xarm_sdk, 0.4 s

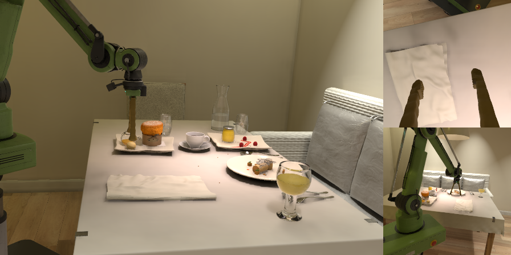R 229 -574 161, 0 0 -100, 70 71 1, 96. Camera -790 -1472 499, 82 53 -22, 55 -83 6
arm.set_servo_cartesian([229.4, -573.9, 160.7, 179.7, 0.1, 135.3])
arm.set_gripper_position(850)

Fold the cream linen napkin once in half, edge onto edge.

arm.set_servo_cartesian([218.0, -568.2, 142.7, 179.8, 0.0, 134.8])
arm.set_gripper_position(637)
